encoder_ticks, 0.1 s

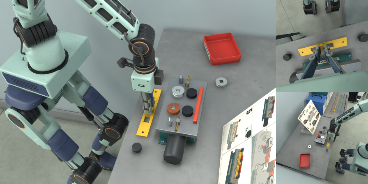R joints 30 25 33 121 -22 40 7, 435 -15 29, 0 -1 -100, -18 98 -1, 13. Torso joints 330. Camera 772 -605 862, -36 57 -74, 89 44 -10
2390,2336,2423,3421,1799,2502,2132,13,330

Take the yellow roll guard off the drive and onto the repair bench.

2396,2338,2426,3421,1804,2500,2125,32,330
